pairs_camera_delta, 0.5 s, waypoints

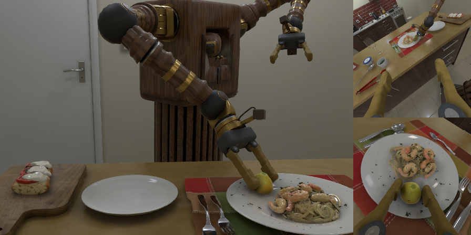R 185 132 810, 45 78 -43, -79 13 -60, 46. L 374 -197 1217, -25 65 -72, -94 2 34, 100. Camera 339, 0 -98 -21

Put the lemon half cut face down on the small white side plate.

R: position x=-17 y=-35 z=-9 rotation rx=-0.7 ry=+1.8 rz=-0.1 grip=-6 | L: position x=+0 y=+0 z=+0 rotation rx=+0.0 ry=+0.1 rz=-0.1
